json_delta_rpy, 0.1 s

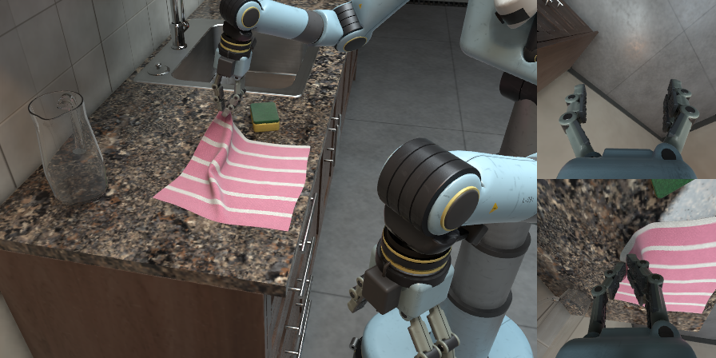R 459 -457 106, 16 -13 -98, -61 76 -20, 2. L 615 241 174, 0 0 -100, 0 100 0, 104. Camera 914 464 677, -42 -68 -60, -85 53 -1

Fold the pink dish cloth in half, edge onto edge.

{"right": {"position": {"x": -4.8, "y": 4.3, "z": 0.3}, "rotation": {"roll": -0.5, "pitch": -0.3, "yaw": 1.7}, "grip": 0.00}}
